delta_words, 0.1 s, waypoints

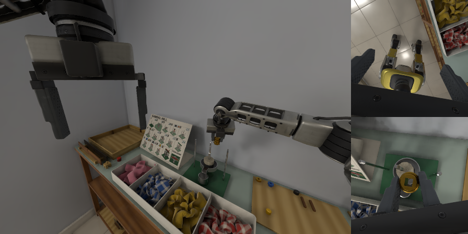R 208 279 525, 12 87 48, 97 0 -26, 30. L -118 73 184, 0 100 0, 96 0 29, 110. Base. Camera 1388, 0 30 95, 100 0 0

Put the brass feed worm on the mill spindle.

R left 24 away 5 ccw 1 close 30 L right 1 B500500500
